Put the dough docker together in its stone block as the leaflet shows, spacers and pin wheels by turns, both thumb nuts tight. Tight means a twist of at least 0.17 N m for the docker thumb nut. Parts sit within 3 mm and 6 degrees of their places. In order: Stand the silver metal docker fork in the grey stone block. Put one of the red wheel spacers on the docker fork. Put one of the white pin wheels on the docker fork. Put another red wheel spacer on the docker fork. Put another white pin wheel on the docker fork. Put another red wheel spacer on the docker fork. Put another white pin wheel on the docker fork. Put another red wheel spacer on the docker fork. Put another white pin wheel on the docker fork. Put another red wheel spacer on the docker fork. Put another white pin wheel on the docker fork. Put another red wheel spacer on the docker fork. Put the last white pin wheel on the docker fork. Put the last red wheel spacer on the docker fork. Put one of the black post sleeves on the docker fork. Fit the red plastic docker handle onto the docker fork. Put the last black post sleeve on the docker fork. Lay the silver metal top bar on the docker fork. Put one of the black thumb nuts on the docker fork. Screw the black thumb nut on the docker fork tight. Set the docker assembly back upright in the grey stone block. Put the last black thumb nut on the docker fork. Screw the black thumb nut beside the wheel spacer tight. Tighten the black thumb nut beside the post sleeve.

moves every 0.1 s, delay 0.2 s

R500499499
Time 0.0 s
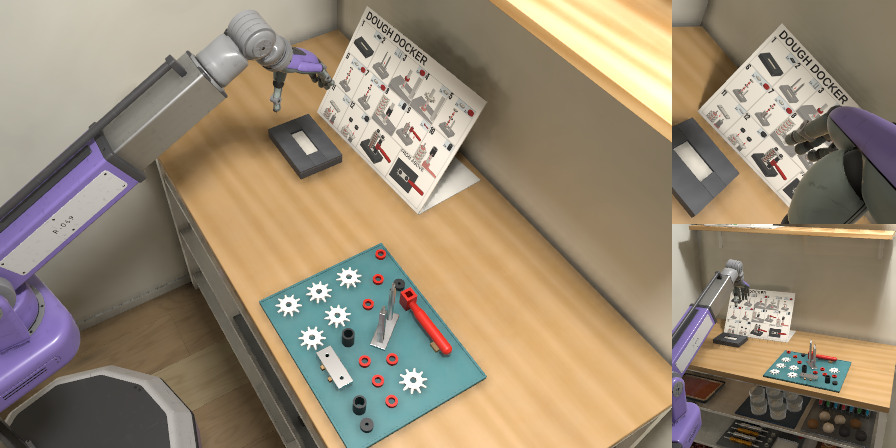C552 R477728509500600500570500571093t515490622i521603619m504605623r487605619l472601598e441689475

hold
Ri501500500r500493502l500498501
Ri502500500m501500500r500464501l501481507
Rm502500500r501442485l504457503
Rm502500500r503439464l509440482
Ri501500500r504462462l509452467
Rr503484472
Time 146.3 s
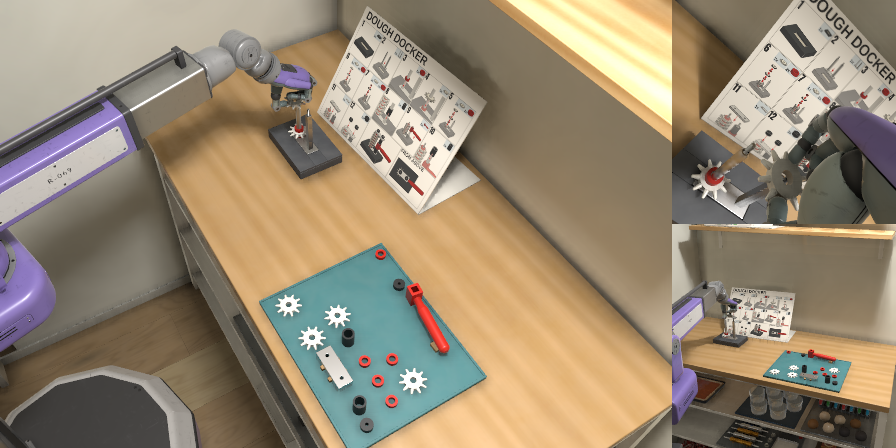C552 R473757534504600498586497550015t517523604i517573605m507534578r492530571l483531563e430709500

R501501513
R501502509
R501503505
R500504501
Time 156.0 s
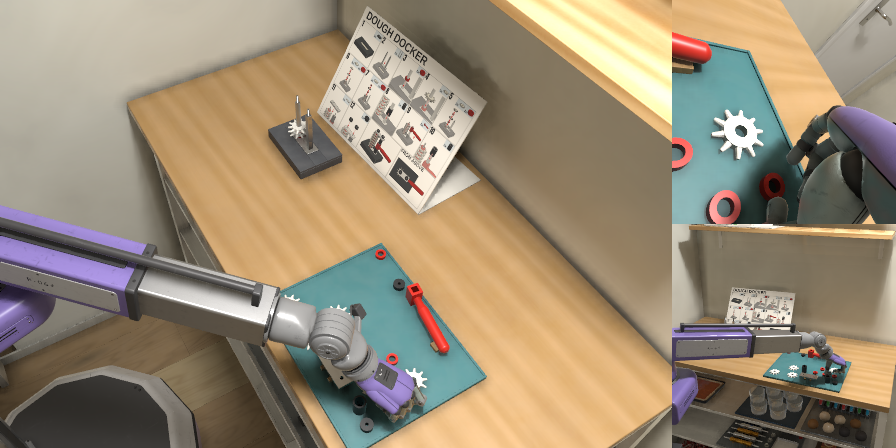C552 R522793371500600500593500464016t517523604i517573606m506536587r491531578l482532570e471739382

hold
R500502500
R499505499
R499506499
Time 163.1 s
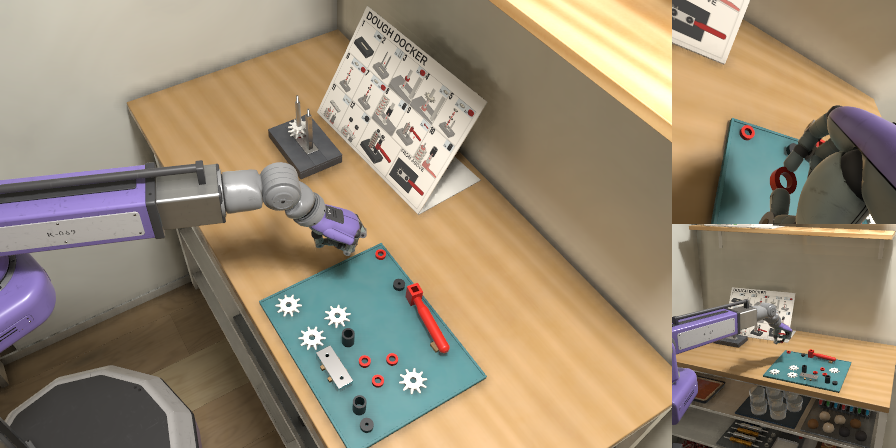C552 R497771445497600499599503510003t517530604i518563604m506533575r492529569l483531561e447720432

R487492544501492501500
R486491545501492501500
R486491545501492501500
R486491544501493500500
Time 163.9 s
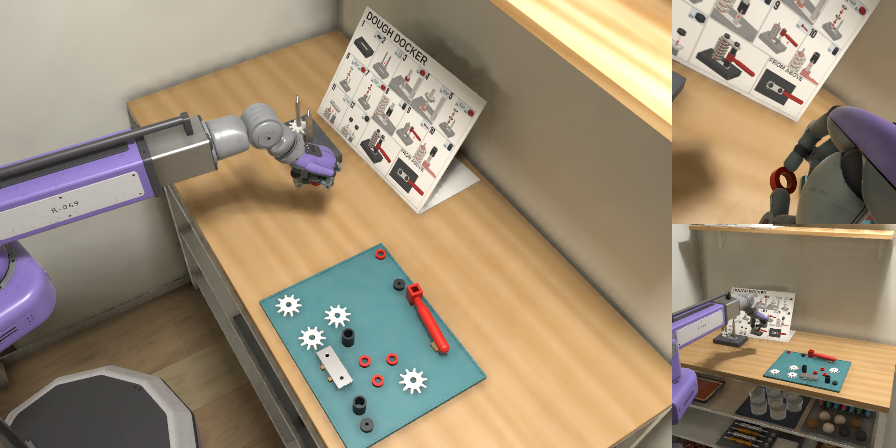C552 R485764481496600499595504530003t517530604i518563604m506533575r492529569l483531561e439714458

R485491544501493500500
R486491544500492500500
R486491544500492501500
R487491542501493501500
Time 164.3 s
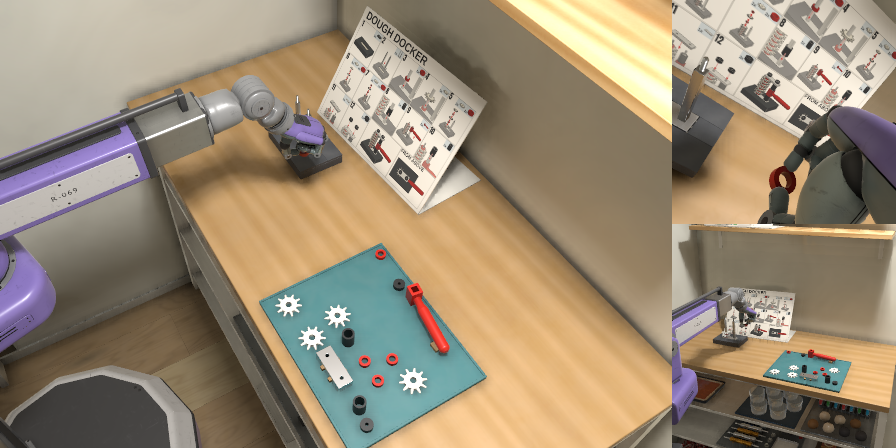C552 R479761499495600499591505540003t518530604i518563604m506533575r492529569l483531561e436711471

R489491539501494501500
R492492536501495500500
R496495533501497500500
R499497530
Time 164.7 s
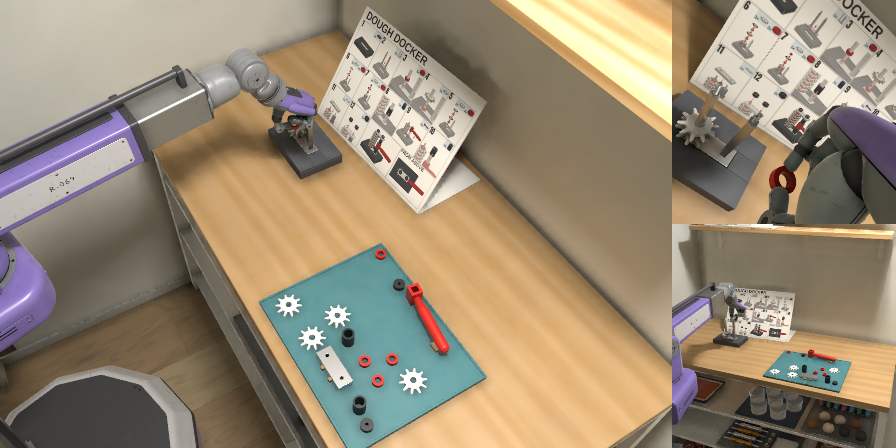C552 R473758516495600498587506549002t518530604i518563604m506533575r492529569l483531561e433708484

R501498530
R503499529
R503500529
R503500527
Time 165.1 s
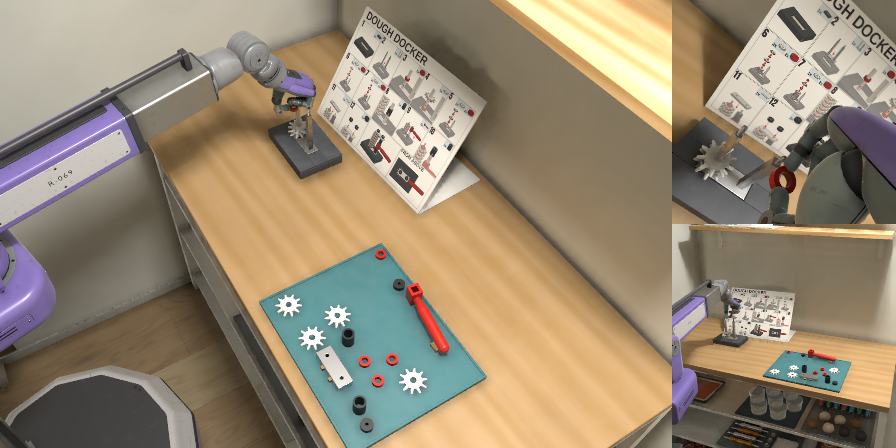C552 R473757529495600498586506550002t518530604i518563604m506533575r492529569l483531561e434707495

R503500526
R502501520
R501502514
R500504507
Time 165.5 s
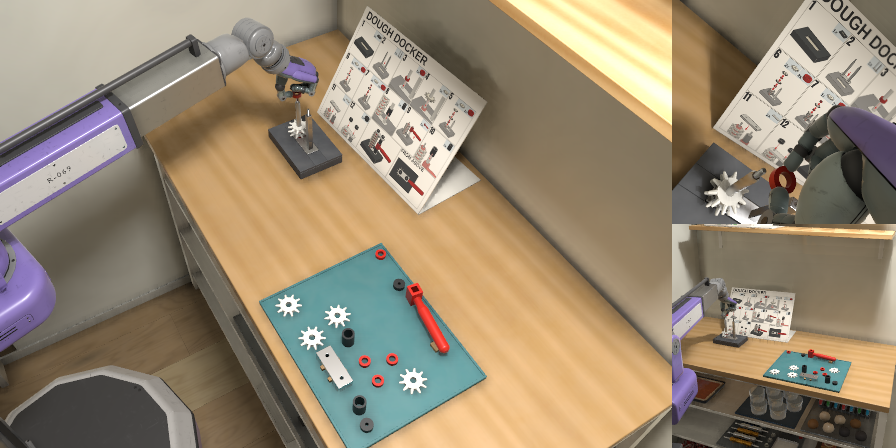C552 R474757541494600498586506550002t518530604i518563604m506533575r492529569l483531561e436707506

R499505503
R499504500
hold
hold
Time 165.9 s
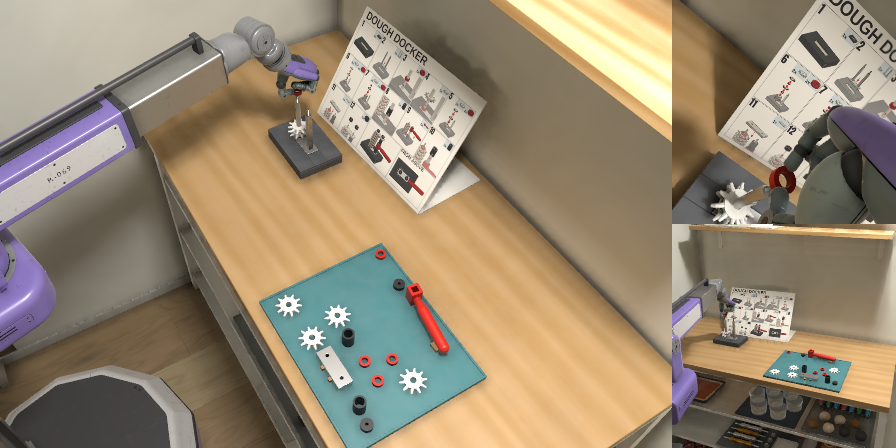C552 R474759544495600498586506550002t518530604i518563604m506533575r492529569l483531561e437709510

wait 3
R500498498
R500498497
hold
hold
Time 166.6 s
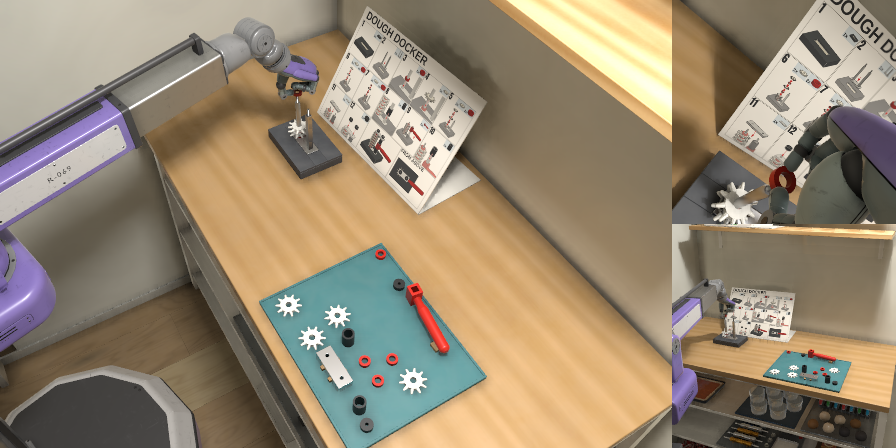C552 R474759544495600499586505550002t518530604i518563604m506533575r492529569l483531561e436709510

hold
R499500499498500501500
R498502499496500501500
R498504499497500501500t499501498
R499506499
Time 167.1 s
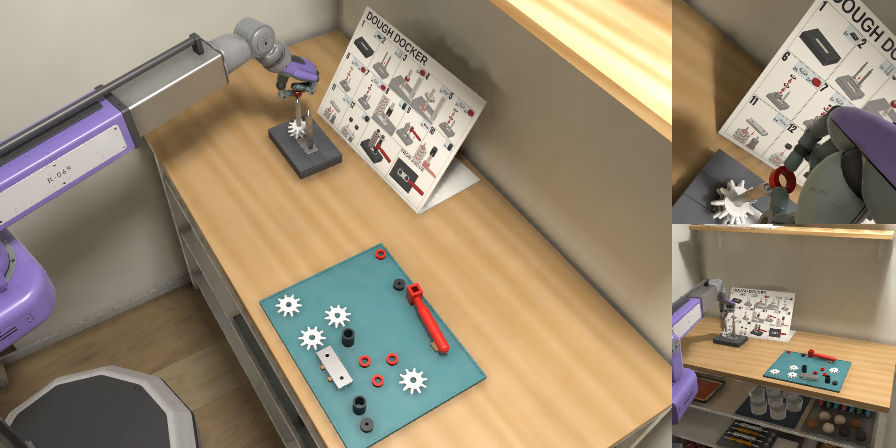C552 R474760544494600497586507550002t518530604i518563604m506533575r492529569l483531561e437709510

R500507499
R500507498
R500507498
R500506499
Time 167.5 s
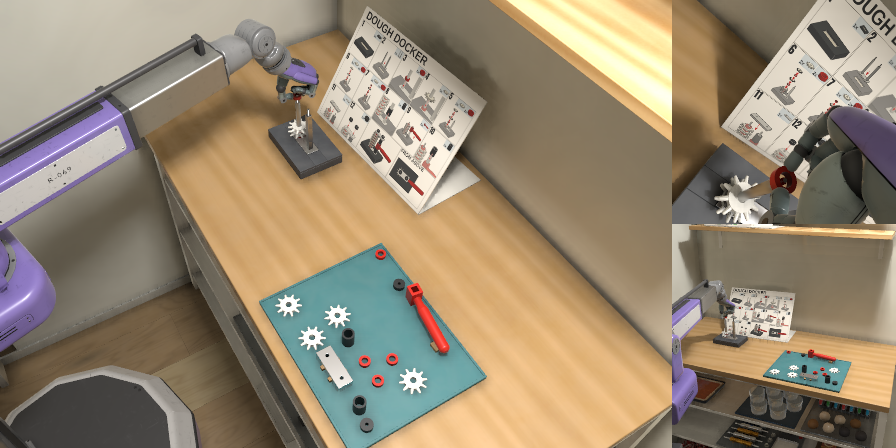C552 R474762544493600495586508550003t518530604i518563604m506533575r492529569l483531561e437711511

R500505499
R500505499
R499504499
R499503499
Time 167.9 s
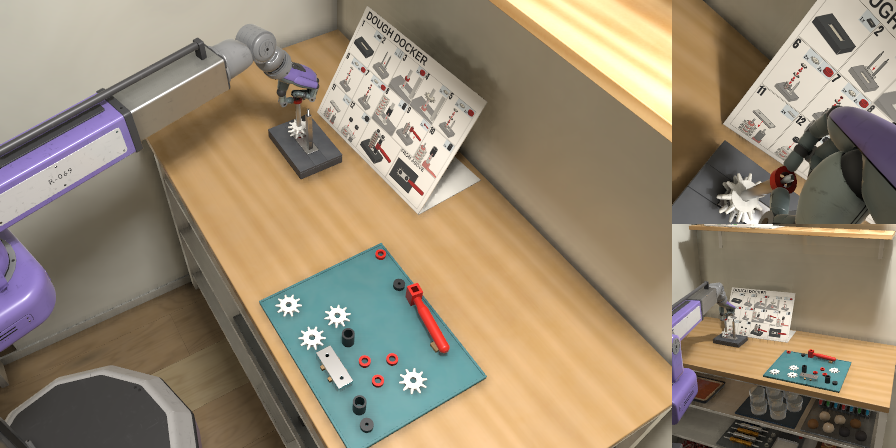C552 R474765543493600495586508550003t518530604i518563604m506533575r492529569l483531561e437713511

R499502499
R500500499
hold
hold
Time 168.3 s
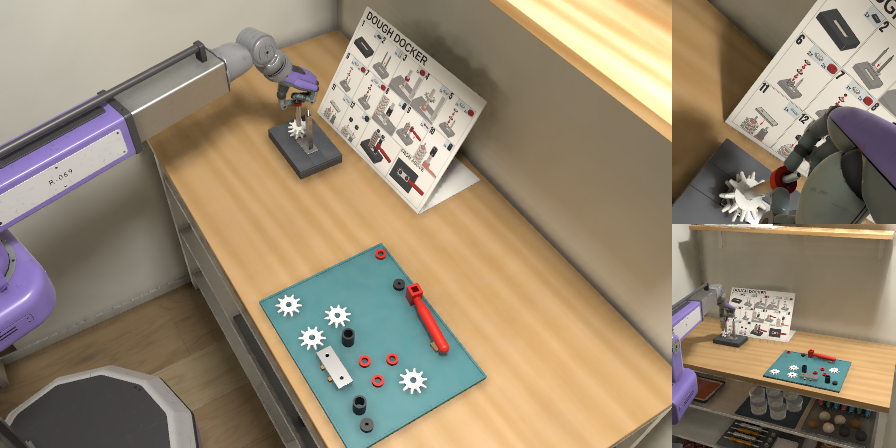C552 R474767544493600495586508550003t518530603i518563604m506533575r492529569l483531561e437715511

hold
Rt500501500i501498500r500500499
Rt500501500i500501500r500500499l500500499
Rt500499500r499500500l499500500
Rr499500500l500500501
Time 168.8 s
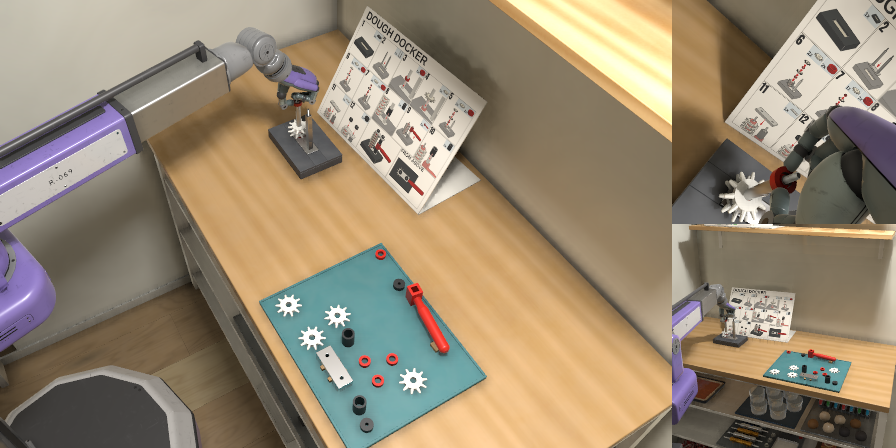C552 R474767544493600495586508550003t518530604i518564605m506533575r492529569l483531561e437715511

Rt500498500i500501500r500500501l501500501
Rt500498500r501500500l501500500
Rt499495500i499505500m500500501l501500500
Rt499494501i498507500m500501503r500501503l500500502
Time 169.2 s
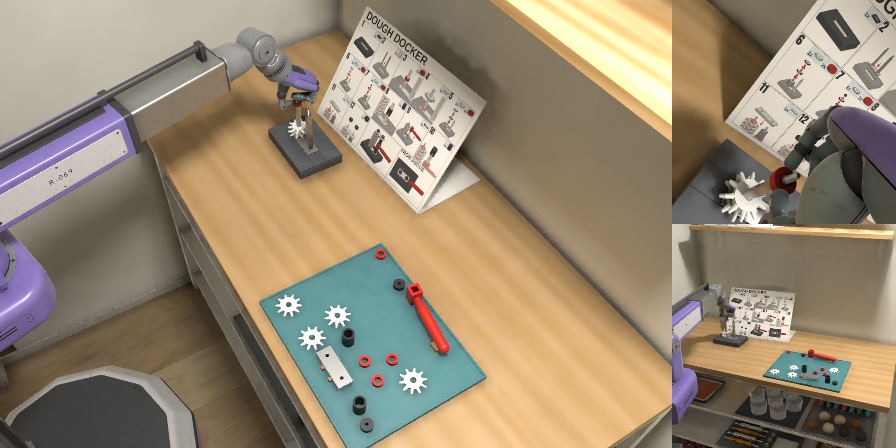C552 R474767544493600495586508550005t518529604i518565605m506533575r492529569l483531561e437715511

Ri499506500r499501506
Rt500498500m500501503r499501507l499501508
Rm500501503r499501505l499502507
Rm500501503l500502506
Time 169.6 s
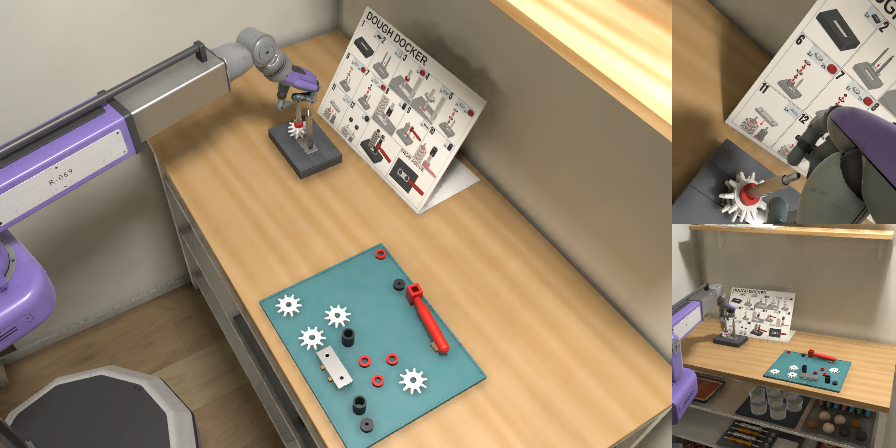C552 R474767544493600495586508550015t517523605i517572605m506534578r492530573l483530563e437715511

Rm500501503r500501501
Rm500501503r500500501
Rm500501503
Rm500501503l500500501
Rm500501503
R500498499t500498501i500502500m500501503
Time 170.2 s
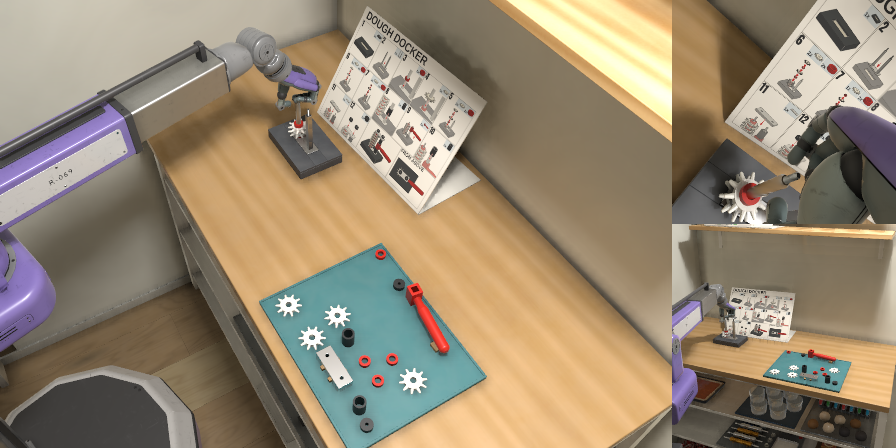C552 R474767544493600495586508550016t517523604i517573605m507535583r491531579l482532570e437715511

R500491499t499495502i499505500
R499483499i499505500
R499477498
R500477494i500502500
R505482484501500499500
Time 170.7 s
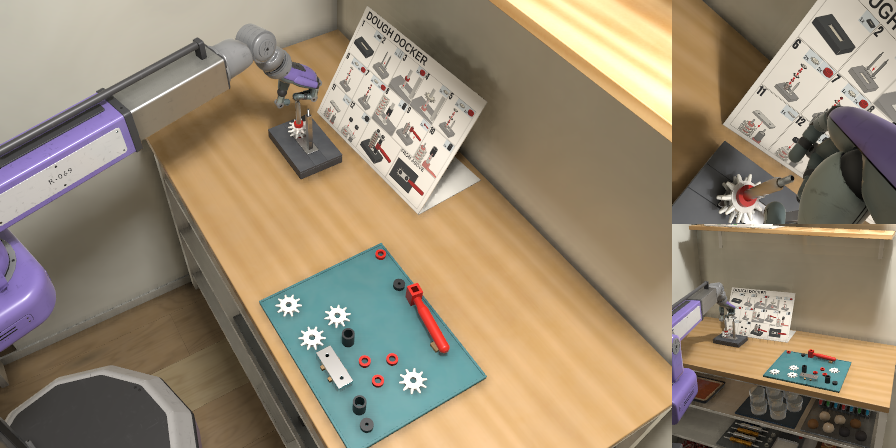C552 R474764544493600495586508550022t516519606i516577605m507536587r491531579l482532570e437712511

R509488473502500498500
R512494463502500497500
R514496456502501496500
R514498455502501496500
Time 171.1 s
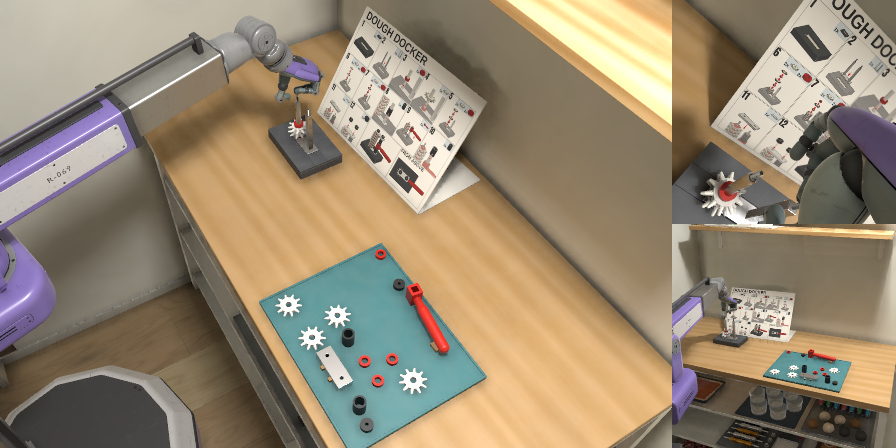C552 R476757538495600496586506550024t516518606i516579605m507536587r491531579l482532570e438707506

R514500456502501497500
R514503457
R515505457
R515506457
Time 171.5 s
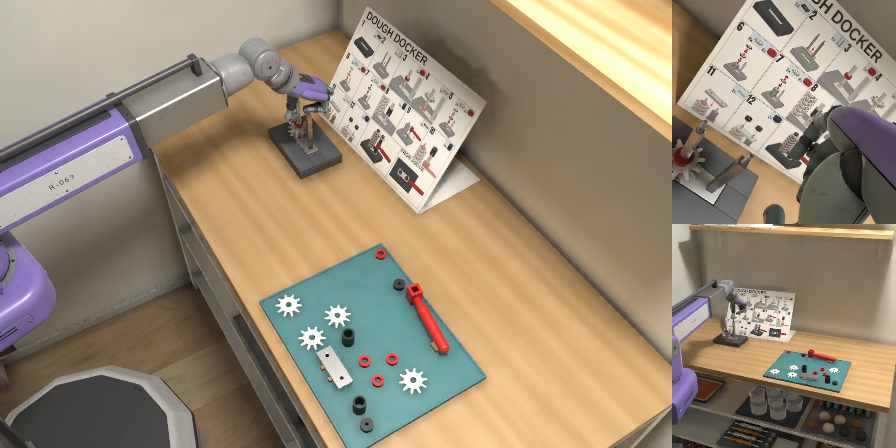C552 R482756521499600500587501549024t516518606i516579605m507536587r491531579l482532570e440707489

R514507457
R514506456500501500500
R514505455
R514505455
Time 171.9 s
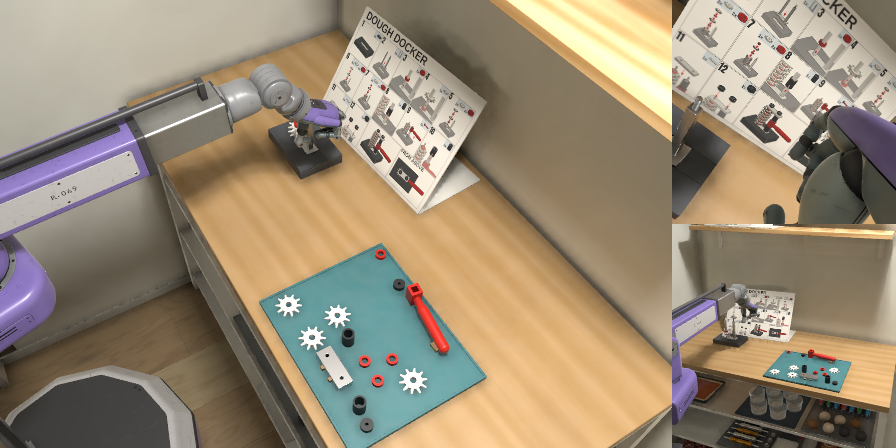C552 R488759504500600500587500549024t516518606i516579605m507536587r491531579l482532570e444710475

R514507456
R515507457499501500500
R515507457
R514506457
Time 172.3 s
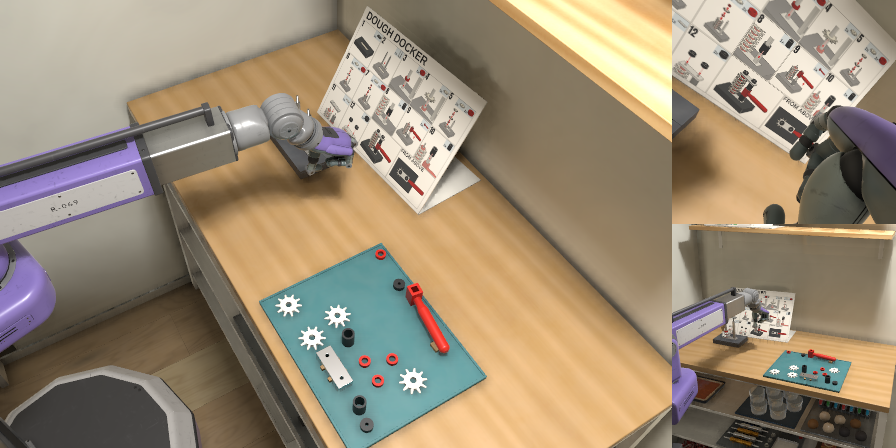C552 R495762486500600500587500549024t516518606i516579605m507536587r491531579l482532570e449712459

R513506457
R512506457500501500500
R513507457
R513506457
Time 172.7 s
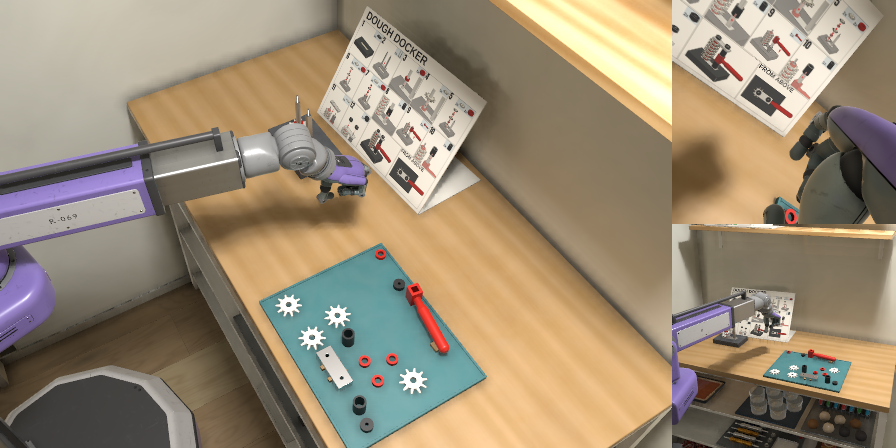C552 R501764469499600500588501548024t516518606i516579605m507536587r491531579l482532570e454715446

R514506457
R514506457500501499500
R515507457
R515507458499501500500
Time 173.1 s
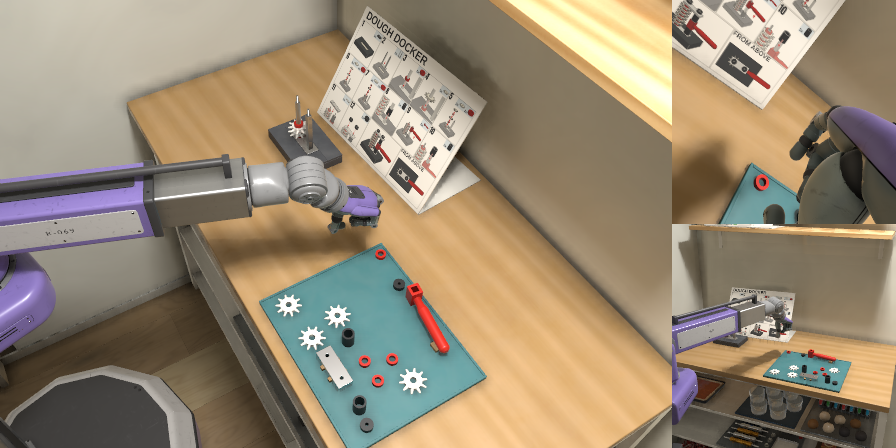C552 R507767452499600500588501547024t516518606i516579605m507536587r491531579l482532570e459717431

R515506458
R514506457
R514506456
R514507456500501499500
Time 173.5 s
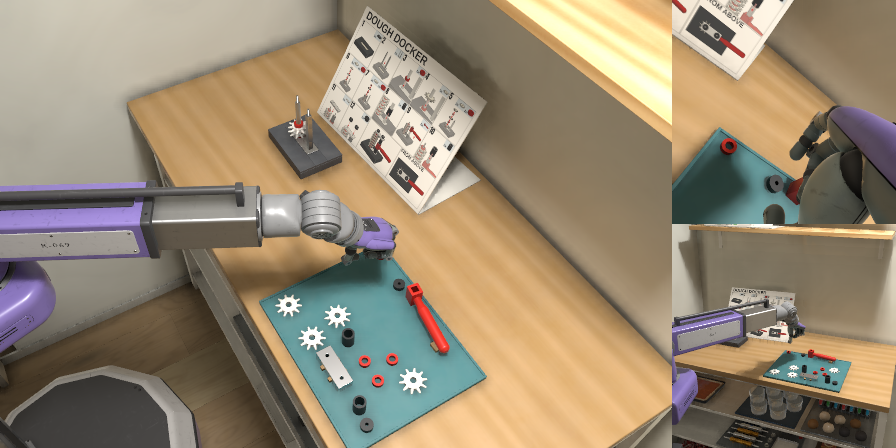C552 R514770435499600500589501546024t516518606i516579605m507536587r491531579l482532570e466720417

R514507457
R514507457
R514506458499501500500
R514506457
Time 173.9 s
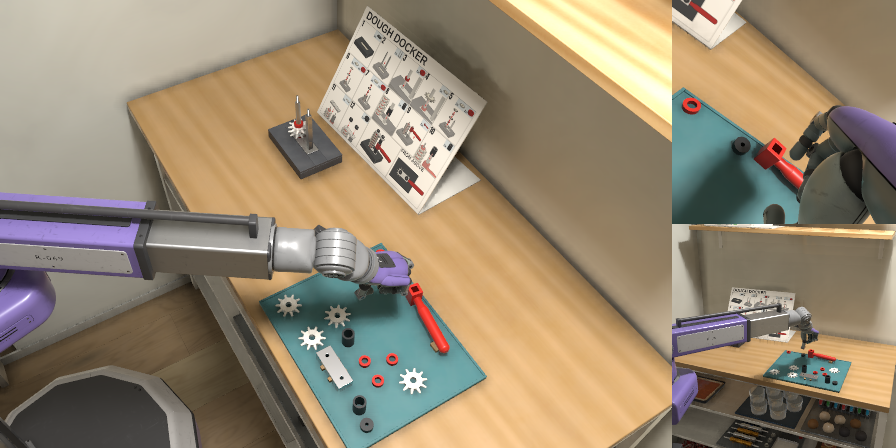C552 R520774417500600500589500546024t516518606i516579605m507536587r491531579l482532570e472722402

R514505458
R514505459500501500500
R513506460
R511511467
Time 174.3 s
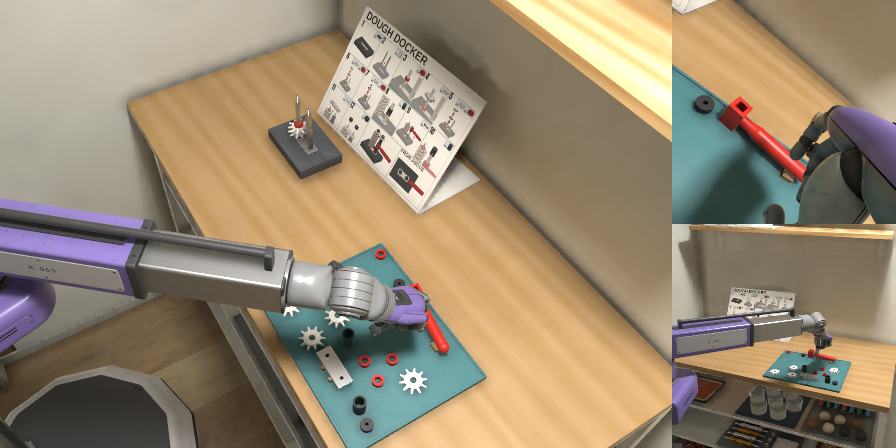C552 R526776400500600500589500545024t516518606i516579605m507536587r491531579l482532570e478725388

R509516475
R507521481
R506522484
R503520489
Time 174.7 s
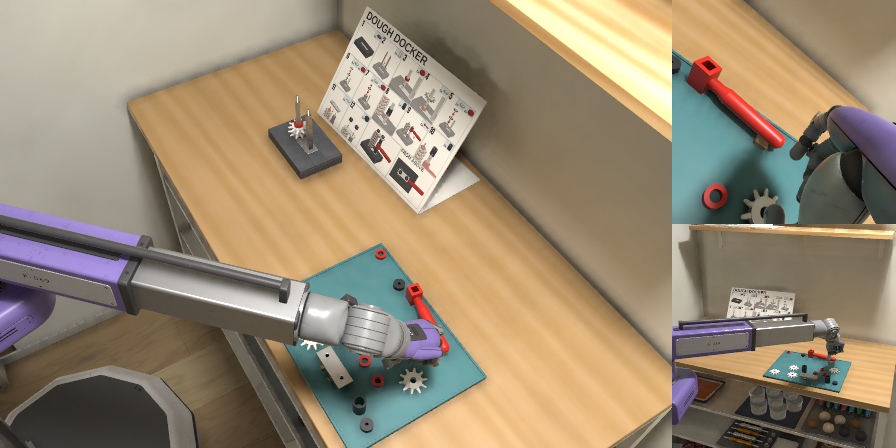C552 R532781386499600500590501544024t516518606i516579605m507536587r491531579l482532570e484729376

R501517494
R499515499
R499513501
R499508501
